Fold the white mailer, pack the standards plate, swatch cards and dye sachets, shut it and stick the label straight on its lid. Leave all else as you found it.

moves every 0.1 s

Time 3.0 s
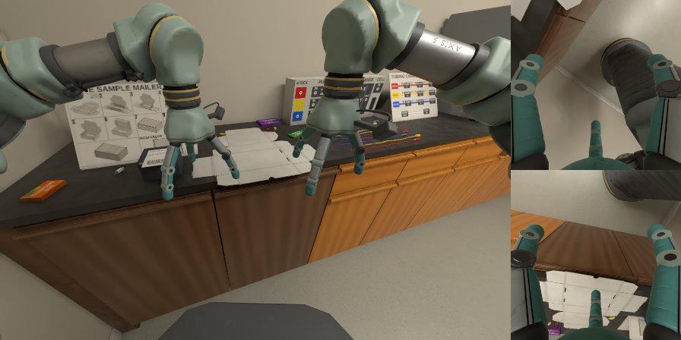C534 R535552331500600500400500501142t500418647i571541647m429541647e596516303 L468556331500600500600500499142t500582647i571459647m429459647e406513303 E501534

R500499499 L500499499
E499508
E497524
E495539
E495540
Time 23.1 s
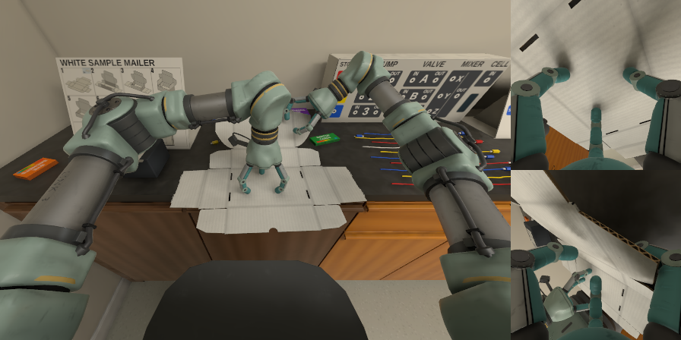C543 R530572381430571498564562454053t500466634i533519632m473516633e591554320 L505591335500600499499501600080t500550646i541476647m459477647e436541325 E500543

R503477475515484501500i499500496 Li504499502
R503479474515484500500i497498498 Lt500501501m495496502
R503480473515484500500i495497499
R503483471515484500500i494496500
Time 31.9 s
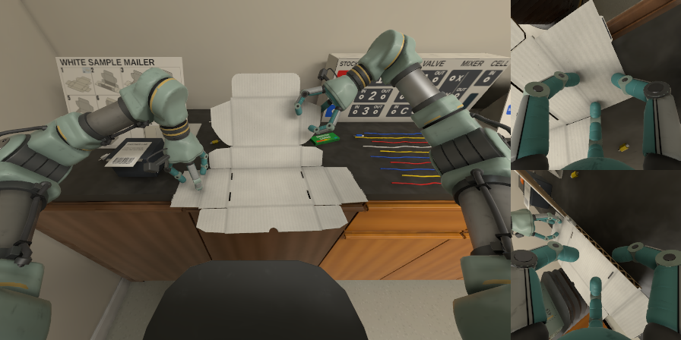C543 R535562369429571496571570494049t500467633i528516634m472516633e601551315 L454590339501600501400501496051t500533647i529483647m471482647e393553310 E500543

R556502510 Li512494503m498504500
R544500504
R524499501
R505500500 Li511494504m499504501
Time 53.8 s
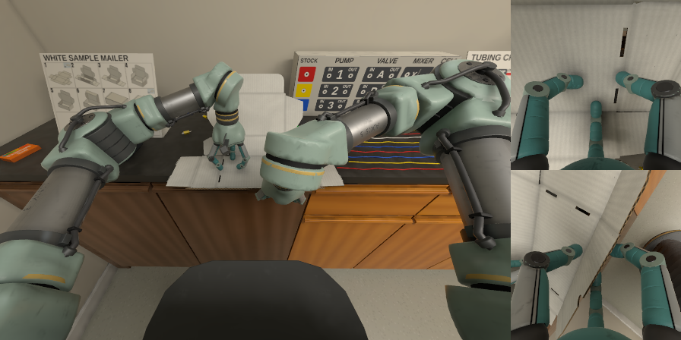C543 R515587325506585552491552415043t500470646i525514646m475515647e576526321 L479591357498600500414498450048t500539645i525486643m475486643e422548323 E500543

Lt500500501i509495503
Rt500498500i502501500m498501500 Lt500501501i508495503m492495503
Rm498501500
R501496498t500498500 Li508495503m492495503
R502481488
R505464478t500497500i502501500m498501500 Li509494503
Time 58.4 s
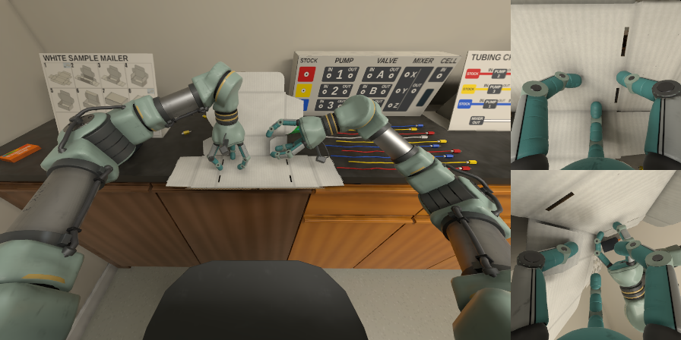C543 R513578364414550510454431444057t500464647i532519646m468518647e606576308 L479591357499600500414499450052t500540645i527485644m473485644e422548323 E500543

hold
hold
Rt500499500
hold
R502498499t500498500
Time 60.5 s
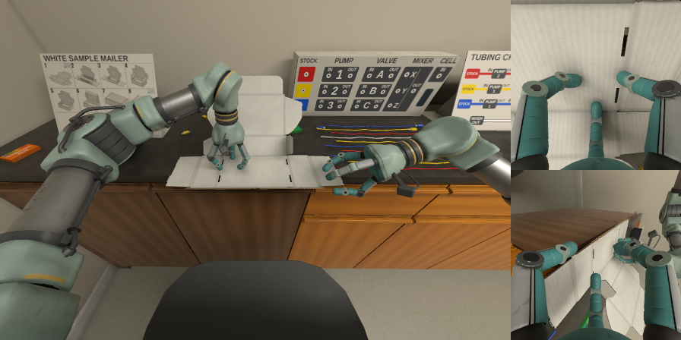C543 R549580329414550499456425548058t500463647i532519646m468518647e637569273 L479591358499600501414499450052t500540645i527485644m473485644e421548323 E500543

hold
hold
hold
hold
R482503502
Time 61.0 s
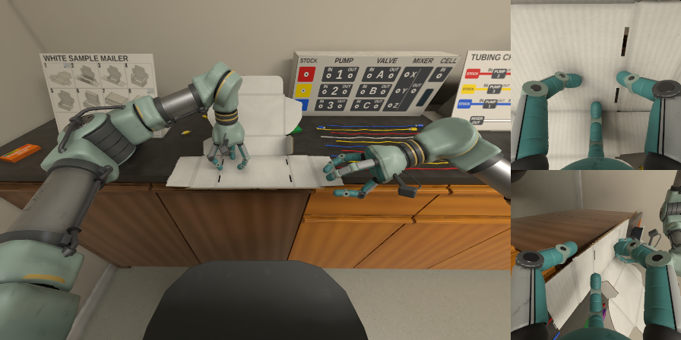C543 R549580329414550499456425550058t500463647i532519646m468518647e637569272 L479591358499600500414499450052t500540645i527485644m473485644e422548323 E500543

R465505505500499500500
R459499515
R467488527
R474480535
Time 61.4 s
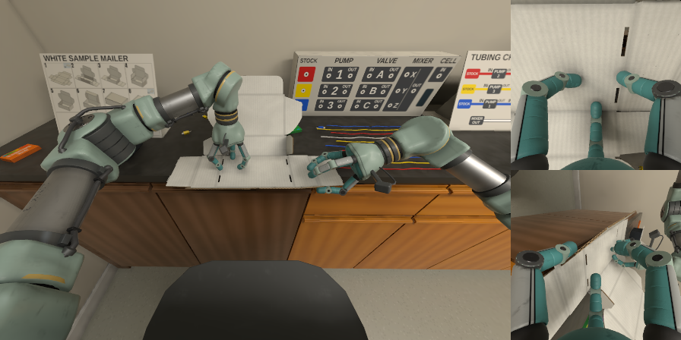C543 R538580333414550498455426550059t500462647i532519646m468518647e631572282 L479591358499600500414499450052t500540645i527485644m473485644e422548323 E500543

R473479536t500501500
R465484528
R457492518
R453501503t500503500
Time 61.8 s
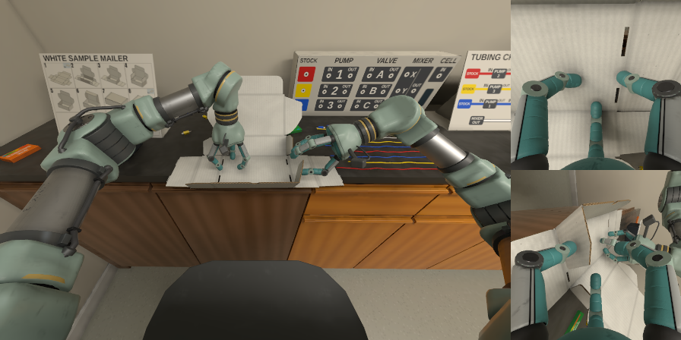C543 R527574343414550498455426550059t500462647i532519646m468518647e621571296 L479591357499600500414499450052t500540645i527485644m473485644e422548323 E500543

R455508492
R465514484
R476516483
R488512488
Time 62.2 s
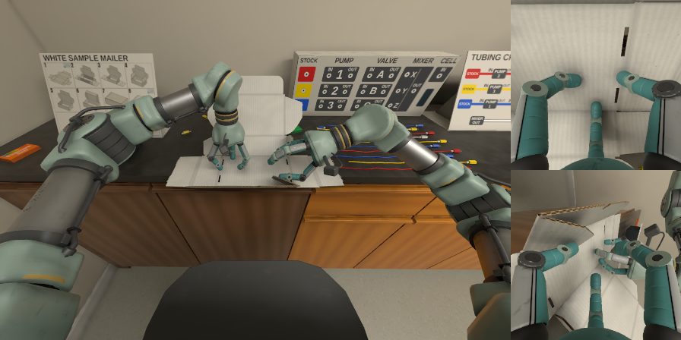C543 R514578339414551498455426550057t500465647i532519646m468518647e616574300 L479591357499600500414499450052t500540645i527485644m473485644e422548323 E500543

Rt500499500
hold
Rt500498500
hold
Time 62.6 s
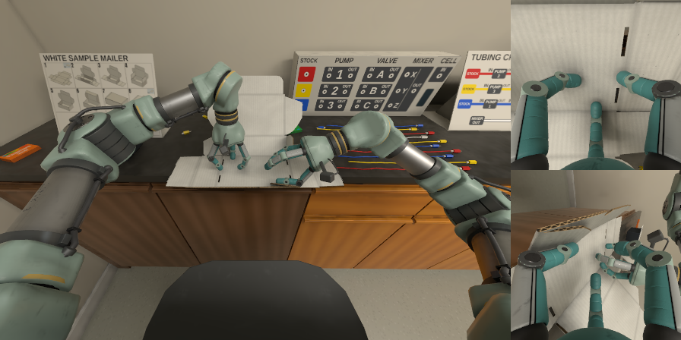C543 R512579338414550498455425550057t500464646i532519646m468518647e616576300 L479591357499600500414499450052t500540645i527485644m473485644e422548323 E500543

R502498502t500498500
R515490510t500498500
R531481518t500498500
R548480517
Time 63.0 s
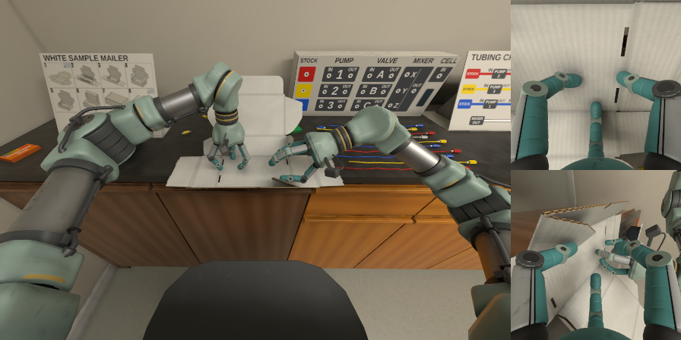C543 R515578340414550498455426550058t500463646i532519646m468518647e618574299 L479591357499600500414499450052t500540645i527485644m473485644e422548323 E500543

R557485508
R560490501t500501500
R558492499502499499500t500499500i502501500m498501500
R547495497509493495500
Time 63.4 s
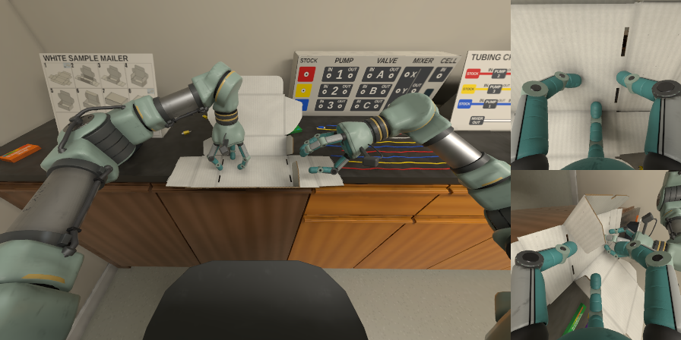C543 R537572343414550498455425549059t500462646i532519646m468518647e626569291 L479591357499600501414499450052t500540645i527485644m473485644e422548323 E500543

R535498494517487489500t500497500i503501500m497502500
R525501490523482485500i502501500
R523502489525481483500t500496500i503502500m497502500
R524504491522482482500
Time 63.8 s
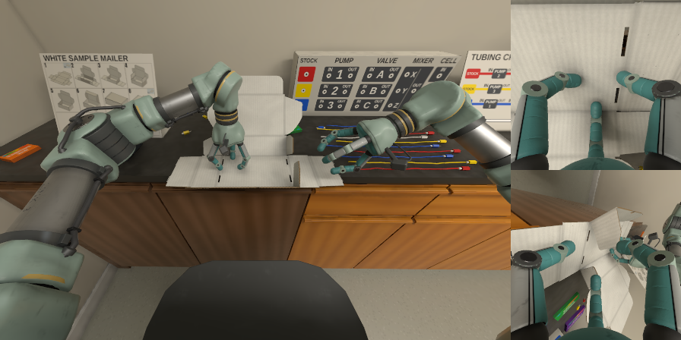C543 R549573340422563497438424521065t500459646i535520646m465520647e630563287 L479591357499600500414499450052t500540645i527485644m473485644e422548323 E500543

R527507494517485481500t500496500i504502500m497502500
R527514498510490481500m497502500
R525522501505495482500
R516530502502498488500
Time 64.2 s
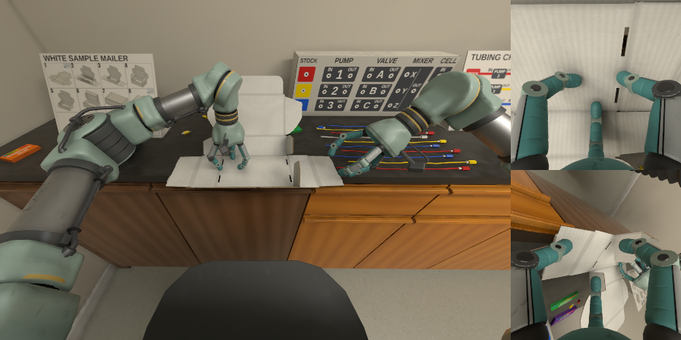C543 R559578339438579499421438499073t500456646i539522646m462522647e632558285 L479591358499600500414499450052t500540645i527485644m473485644e422548323 E500543

R506535502500500494500
R494533500
R486526500
R478514500
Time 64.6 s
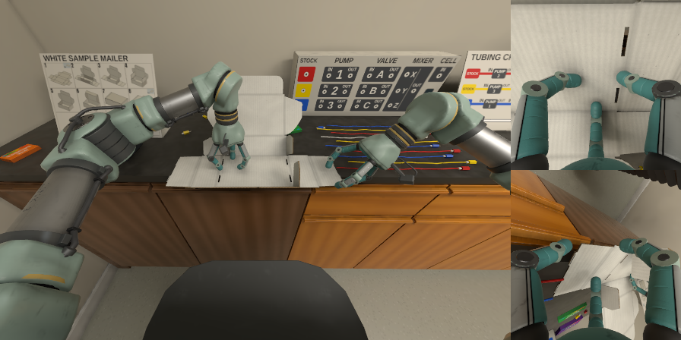C543 R559589339443582499418443499073t500455646i539522646m461522647e632562285 L479591357499600500414499450052t500540645i527485644m473485644e421548323 E500543

R474506500
R479500500
hold
hold
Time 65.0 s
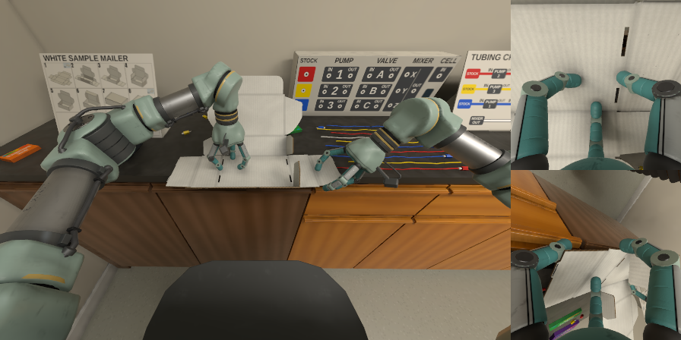C543 R552591339443582499418443499074t500455646i539522646m461522647e629563288 L479591357499600500414499450052t500540645i527485644m473485644e422548323 E500543

hold
R499485500500500505500
R499471501500500510500
R499461501500500516500
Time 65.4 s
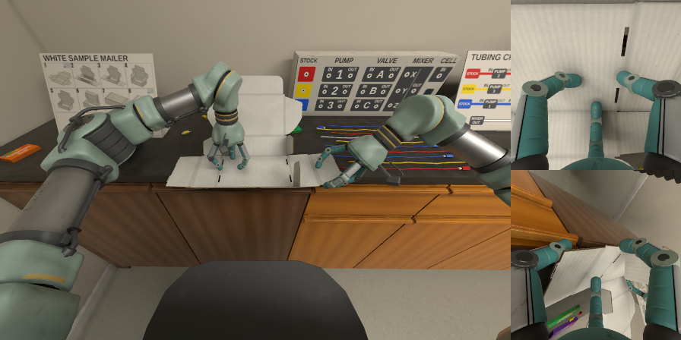C543 R552587339439579499421439499074t500455646i539522646m461522647e630563287 L479591357499600500414499450052t500540645i527485644m473485644e422548323 E500543

R498461501500500519500
R495464501500500520500
R493466501500500521500
R489468501500500521500
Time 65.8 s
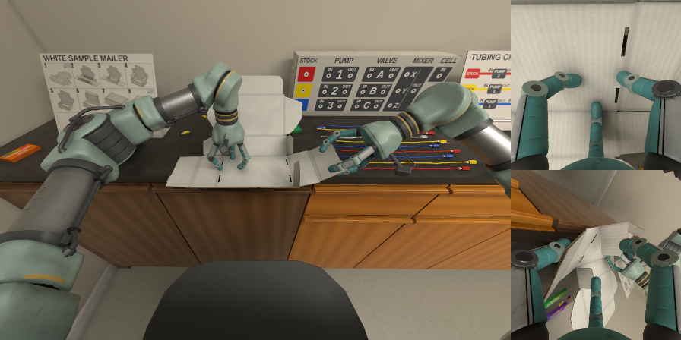C543 R551575339424565499435424499074t500454647i539522646m461522647e631564285 L479591357499600500414499450052t500540645i527485644m473485644e421548323 E500543

R486470500500500521500
R482473499500500521500t500502500
R479476499500500521500
R475479499500500521500
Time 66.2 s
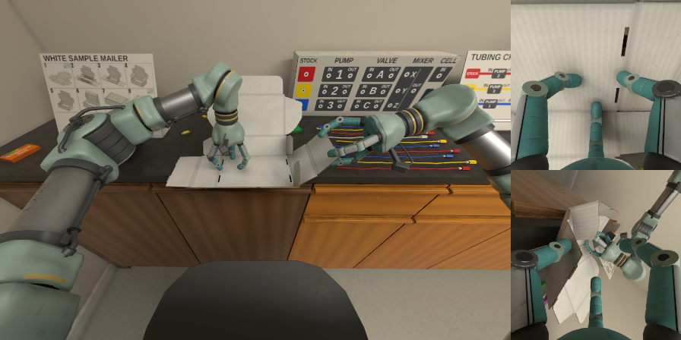C543 R545562339409541499459409499074t500454647i539522646m461522647e631569285 L479591357499600500414499450052t500540645i527485644m473485644e421548323 E500543

R470481500500500520500t500502500
R464486500500499518500
R460491501499500516500
R458496500500500513500t500500501
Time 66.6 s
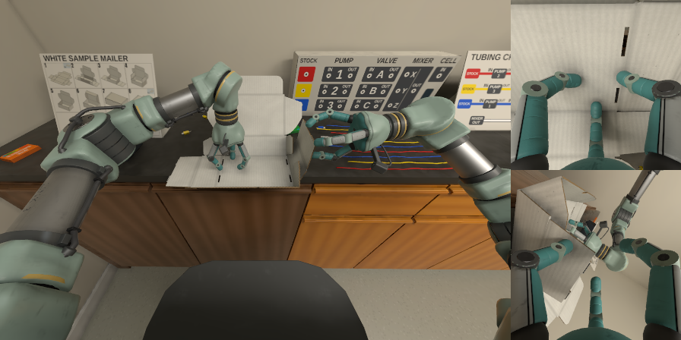C543 R533556339402520498480402500073t500456646i539522646m461522647e626576288 L479591357499600500414499450052t500540645i527485644m473485644e421548323 E500543

R460499499499500510500
R472500499
hold
R496500500
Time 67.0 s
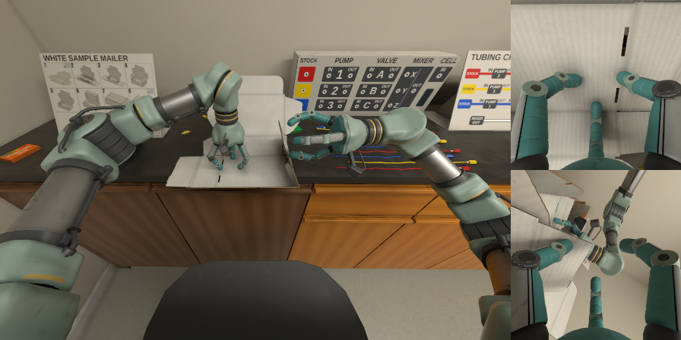C543 R523556339401511498489401500073t500456647i539522646m461522647e622581292 L479591357499600500414499450052t500540645i527485644m473485644e422548323 E500543

Rt500500499
Rt500499499
hold
hold
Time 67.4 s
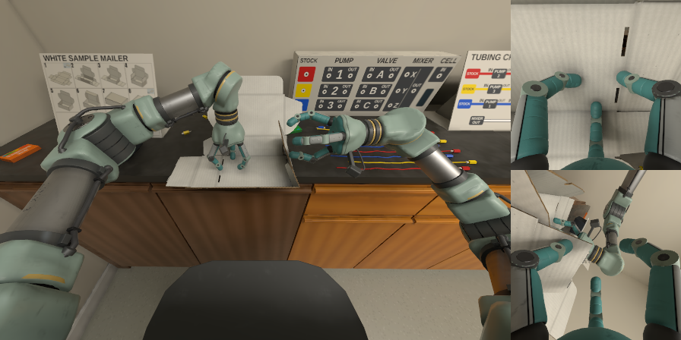C543 R523556338401511498489401500073t500456646i539522646m461522647e622581292 L479591357499600500414499450052t500540645i527485644m473485644e422548323 E500543

R514499500500500493500
R529499500500501485500
R539501500501501478500
R536504500500500477500t500499500
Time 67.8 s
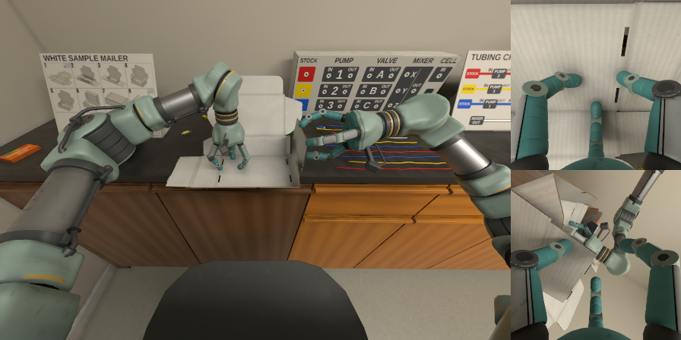C543 R532557338404528499472404500073t500455646i539522646m461522647e626574289 L479591357499600501414499450052t500540645i527485644m473485644e422548323 E500543

R531507501500500477500
R527507502500500477500t500500501i499500500m501499500
R524503503500500477500t500501500m501500500
R520498505500500477500t500503500i498499500m502499500
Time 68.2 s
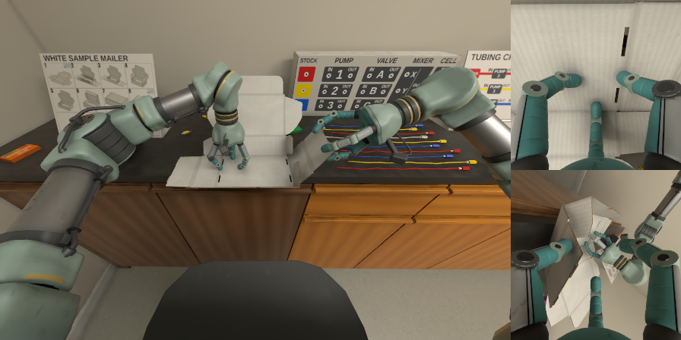C543 R542560339416553499447416500073t500455647i538522646m462522647e629563289 L479591357499600500414499450052t500540645i527485644m473485644e422548323 E500543

R516491508500500477500t500506499i492496499m508496499
R512485510500500477500t500503500i498499500m502499500
R507481512500500477500t500508499i491495498m509495498
R501480512500500477500t500499500i502501500m498501500
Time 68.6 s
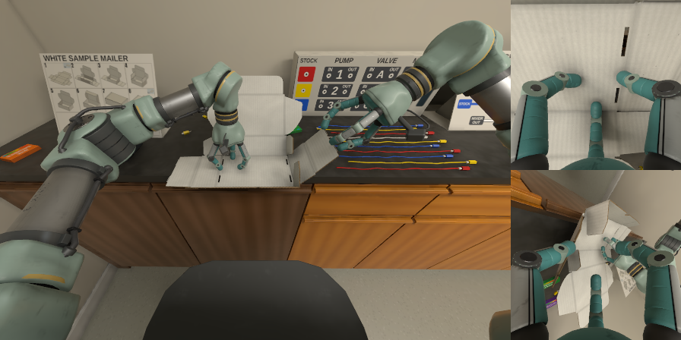C543 R547557342431572499428431500062t500460646i533520646m467520646e625550295 L479591357499600500414499450052t500540645i527485644m473485644e422548323 E500543

R490481513500500477500i503501501
R480482513500500476500t500496501 L501510499
R469484513500500476500 L501492498
R461488512500502477500t500498500i502502500m497501500 L500469498
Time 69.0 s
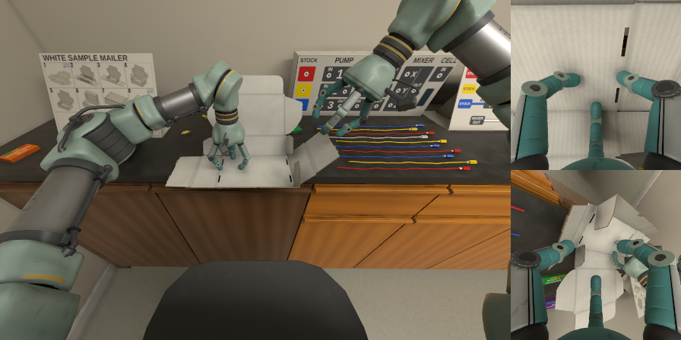C543 R541551347457590498410457499067t500458647i536520647m464521646e613534303 L479590357499600500414499450058t500540646i531482646m469482646e422548323 E500543

R453498508499509479500t500498500 L497448498501502497500
R447508503497519480500t500496500i503502500m496502500 L492437497503506495500m497499500
R443517500496525481500i503502500 L483448495506514492500t500500501
R441521501496527482500t500496500i504502500m497502500 L475463494508521489500i499501500m501501500
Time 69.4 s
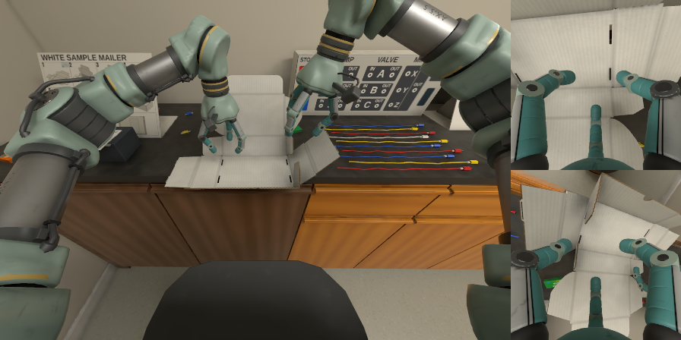C543 R524554349481598501404481521074t500454647i539523647m461522646e593523312 L476571356506600504409507459064t500540647i535480647m465480647e419536320 E500543

R441525502496527482500t500497500m497502500 L468478495509525486500m501500500
R445529502496525484500 L467486495509527485500t500499500
R461543500497518488500 L467489496509527485500
R480556499499510494500 L469489495509527485500i499500500m501501500
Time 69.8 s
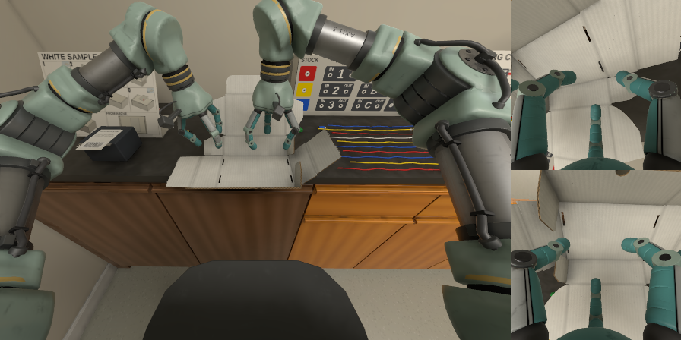C543 R508567349500600499412500547079t500452647i541524647m458524646e572522319 L466566355526596510404527492062t500540647i534481647m466480647e403539313 E500543

R495564498500504498500e498549515 L470490495509527485500t500499500
R501562499 L472492495510526485500
R502551499 L472495499510524485500t500499500
R501540499 L472499502510521484500t500499500i499501500m501500500
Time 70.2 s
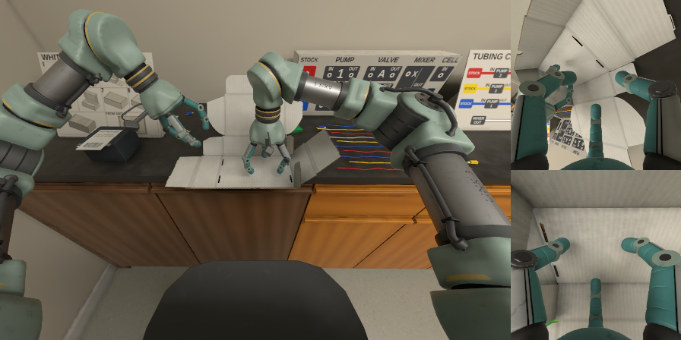C543 R507586349500600500413501549080t500452647i541524647m458524646e571538324 L457564354544589510411541522061t500539647i533481647m467481647e389546305 E500543

R501529499 L474505508510517482500
R502523499 L477511512510513481500
R503517499i501501501 L480516517510510481500
Rm500501501 L483519521510507480500
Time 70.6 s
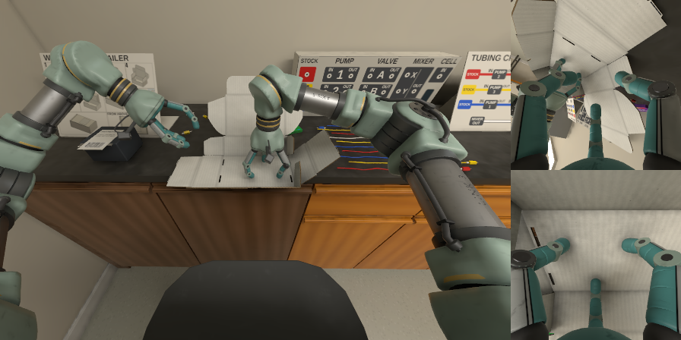C543 R507591351500600500413500549080t500452646i541524645m458524646e573543325 L448568360567574511430556545059t500538647i532481647m468481647e382557300 E500543

R502517500 L486523526509506480500
Rt500499501i502500502 L490526529508505480500
L499530535506504482500
Rt500499501i502501502m500501502 L507532538504502484500
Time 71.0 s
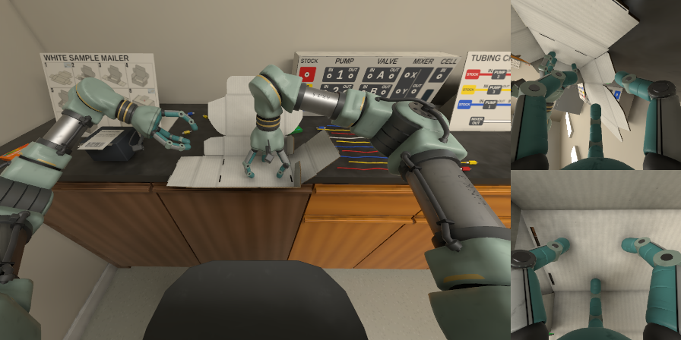C543 R507591351500600500413500549080t500452646i541524646m458524646e573543325 L445575369581557512446565554059t500538647i532481647m468481647e382568299 E500543

L510524529502501490500
hold
Rt500499501 L502502503500500499500
Ri502502502m499502502
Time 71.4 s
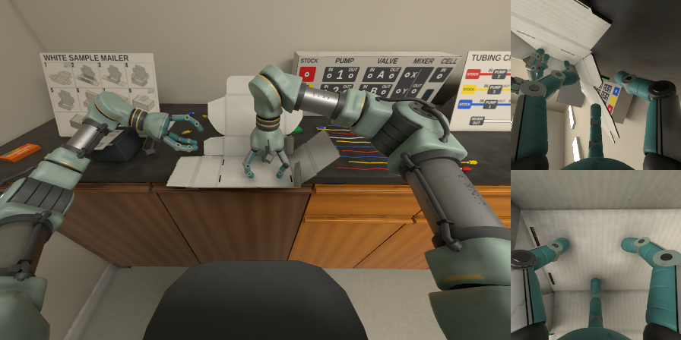C543 R507591351500600501413499550079t500452646i541523646m458523646e572543325 L447581376587549512453569555059t500538647i532481647m468481647e387573302 E500543

hold
Ri503502503 L505500500
Rt500499501 L521501499e508509504
Ri503503502 L537502495500499500500
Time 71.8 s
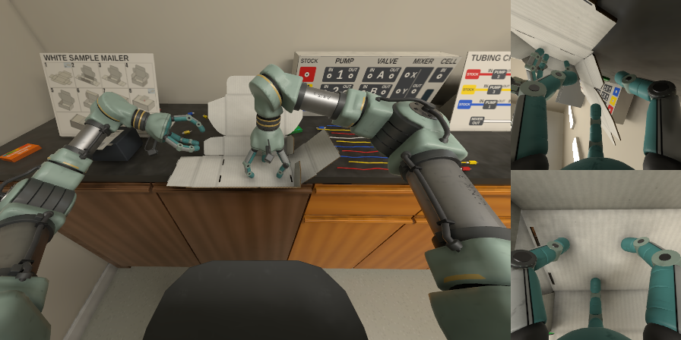C543 R507591351499600501413499549079t500452647i541523647m458523647e573543325 L451582376586549512453569555059t500538647i532481647m468481647e388574303 E500543

Rt500499501m499503501 L541496485
L532488475
Ri504503502 L526480467
R502518499i504503502 L527481465
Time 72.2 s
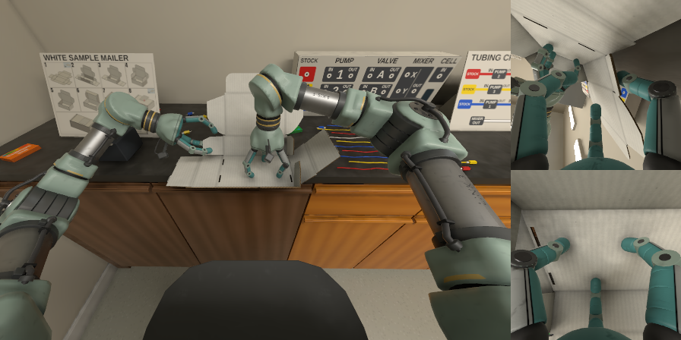C543 R507591351499600500413499550079t500452647i541523647m459524647e572543325 L462578367586549514452569555060t500539647i532481647m468481647e388578301 E500543

Ri504504502m498503501 L535484471
L542491482t500498499
L547500496
Ri505504502 L545509506t500498500
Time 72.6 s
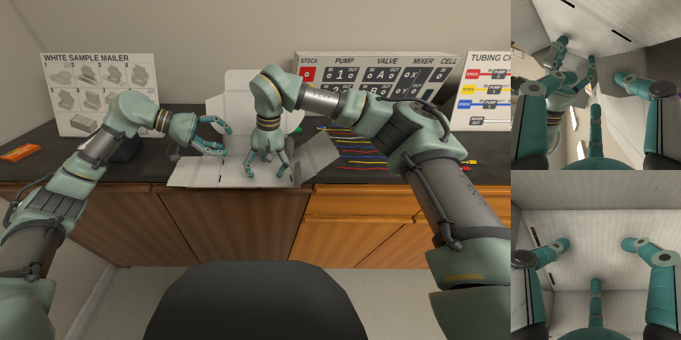C543 R507591351499600500413499549079t500452647i541524647m458524647e573543326 L477575362586549513453569555059t500538646i532481647m468481647e390579303 E500543

Rt500498501m498503501 L537515514
L526517517
Rm498503501 L514512513
Ri506504501 L506506506
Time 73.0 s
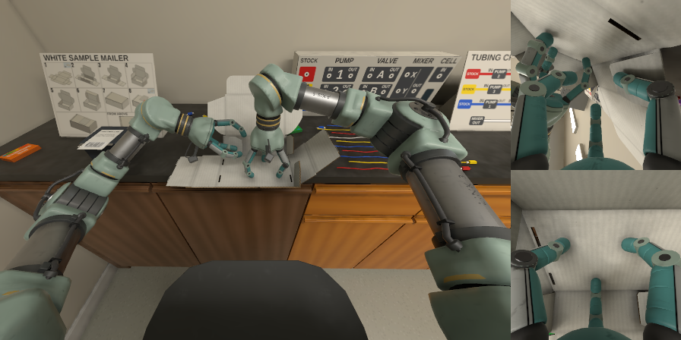C543 R507591351499600500413499550079t500452647i541524647m459524647e572543325 L485580366586549513453569555058t500536646i532481647m468481647e397582308 E500543

Rt500497501 Lt500501500
hold
Rm497503501 L501500501t500502500
L498498500
L486490492
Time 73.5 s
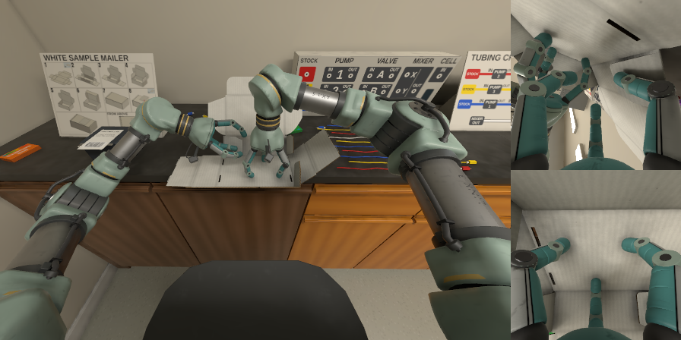C543 R507591351500600500413500550079t500452647i541524646m459524647e572542325 L485580367586549513453569555058t500536646i532481647m468481647e398582308 E500543

Rt500496501 L470482483
Ri507505502 L453481485t500502501
L444487492t500501500
L440492499
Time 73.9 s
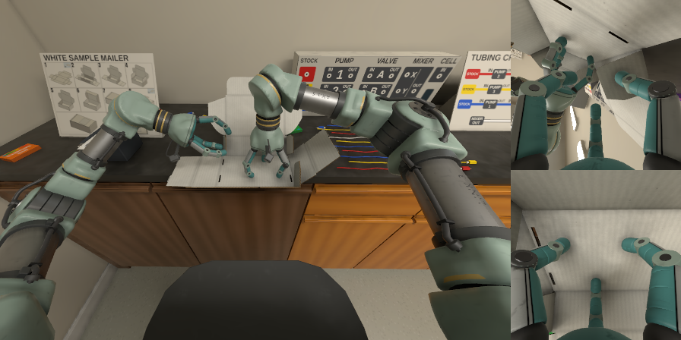C543 R507591351500600500413500550079t500452647i541524646m459524647e572542325 L474575362586549514453569555059t500538647i532481647m468481647e388579301 E500543

Rt500496500 L443494497497499500500t500499500
Ri507505501 L458498483486494499500
Rt500496500 L475504468472488498500e479504475
Ri508505501m496504501 L488509456462483498500e479507472
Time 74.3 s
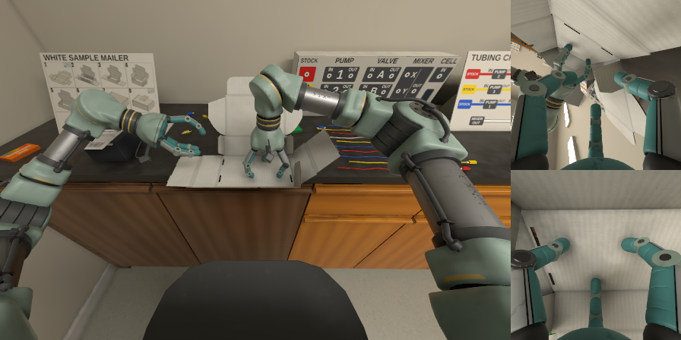C543 R507591351499600500413499550079t500452646i541524646m458524646e573543325 L454574357586549512451577541059t500538647i532481647m468481647e379577292 E500543

Rt500496501 L491510453459482498500
Ri508506502 L491510452459482498500
L491510453458482497500
L492510454458482497500
